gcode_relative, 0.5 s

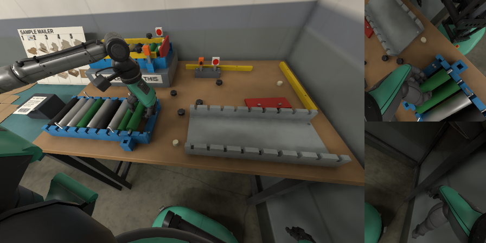R 225 -289 603, 0 0 -100, 100 0 0, 96, tips 15 -12 123, 21 106 124, 4 106 125, -13 107 122, -28 104 102. L 373 335 910, -12 53 -84, -20 82 54, 26, tips 15 -29 124, 22 -70 125, 5 -70 125, -13 -70 122, -28 -67 109. Base. Head 24 42. Camera 148 34 1249, 56 30 -77, 40 -91 -7

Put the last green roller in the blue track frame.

T2 G91 G1 X-1.7 Y0.7 Z-11.5 A0.0 B0.0 C0.0 S10.9
